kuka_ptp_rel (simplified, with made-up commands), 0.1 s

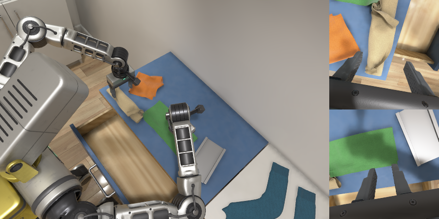R joints 76 41 -61 99 -111 103 55, 512 -202 972, 26 -2 -97, -9 -100 0, 30. L joints 115 25 -122 88 -65 72 -45, 489 124 942, 0 0 -100, -99 12 0, 80. Torso joints 368. Base. Camera 109 -361 1789, 45 28 -85, 67 -73 11

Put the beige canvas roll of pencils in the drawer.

R: PTP_REL {A1 0.00, A2 -0.03, A3 -0.01, A4 -0.06, A5 -0.01, A6 -0.01, A7 -0.03}
L: PTP_REL {A1 -0.03, A2 -0.02, A3 0.00, A4 -0.06, A5 0.01, A6 0.01, A7 -0.04}
SET_base({forward 1.8, left 0.0, turn_left 0.00})
